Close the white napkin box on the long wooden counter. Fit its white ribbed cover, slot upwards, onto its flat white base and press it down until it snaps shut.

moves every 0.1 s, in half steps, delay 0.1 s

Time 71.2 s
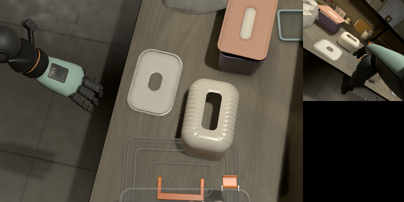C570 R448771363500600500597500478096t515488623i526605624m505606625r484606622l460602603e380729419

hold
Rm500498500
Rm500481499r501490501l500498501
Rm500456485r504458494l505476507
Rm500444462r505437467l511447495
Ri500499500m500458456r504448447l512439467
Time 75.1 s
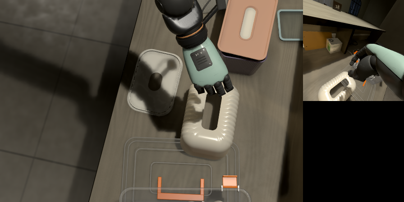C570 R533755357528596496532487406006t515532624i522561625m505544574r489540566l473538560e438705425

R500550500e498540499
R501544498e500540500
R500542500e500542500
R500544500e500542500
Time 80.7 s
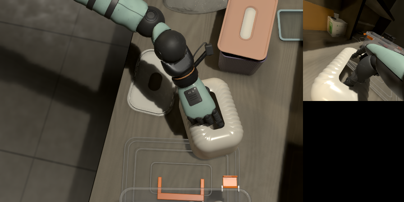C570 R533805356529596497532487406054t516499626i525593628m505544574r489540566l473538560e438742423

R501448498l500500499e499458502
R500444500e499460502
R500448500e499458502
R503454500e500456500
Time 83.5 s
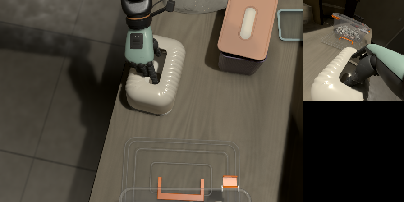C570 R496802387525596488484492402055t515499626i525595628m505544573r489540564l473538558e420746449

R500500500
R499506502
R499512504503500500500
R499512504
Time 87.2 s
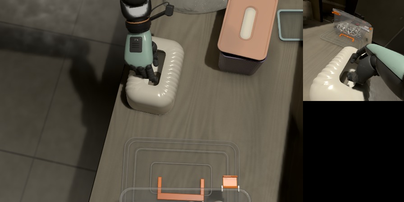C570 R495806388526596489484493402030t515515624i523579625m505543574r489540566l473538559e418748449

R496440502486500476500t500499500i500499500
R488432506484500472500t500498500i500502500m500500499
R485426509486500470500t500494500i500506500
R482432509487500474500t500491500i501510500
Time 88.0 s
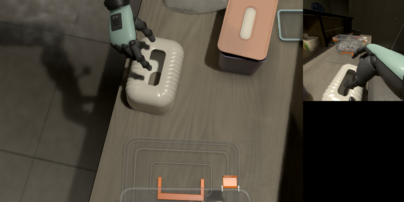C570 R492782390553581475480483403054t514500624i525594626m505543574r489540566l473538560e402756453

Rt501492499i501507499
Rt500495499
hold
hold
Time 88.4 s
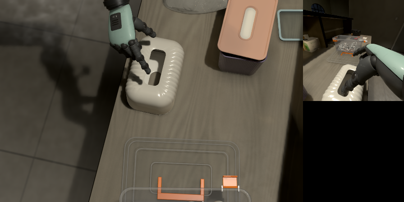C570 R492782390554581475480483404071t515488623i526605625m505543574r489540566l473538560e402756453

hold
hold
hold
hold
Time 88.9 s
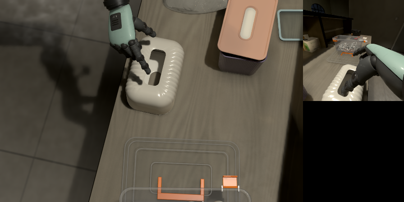C570 R492782390553581474480483404071t515488623i526605625m505543574r489540566l473538560e402756453

done
